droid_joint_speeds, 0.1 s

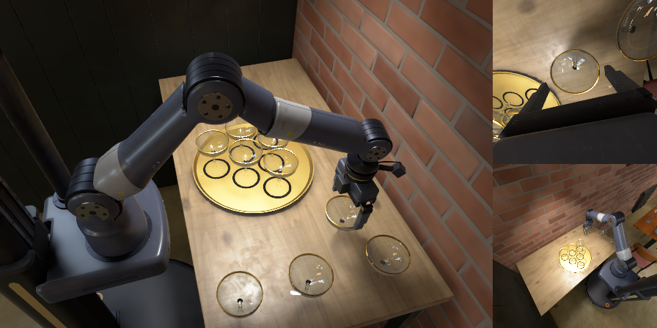R joints 12 52 58 0 70 -11, 620 -116 149, -1 0 -100, -2 -100 0, 110. Torso joints 515. Base. Camera 235 -555 888, 18 64 -74, 96 -28 -1

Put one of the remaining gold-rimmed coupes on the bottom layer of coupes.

[0.01, 0.10, 0.06, 0.00, -0.15, -0.01, 0.00, 0.000, 0.000, 0.000, 0.00]
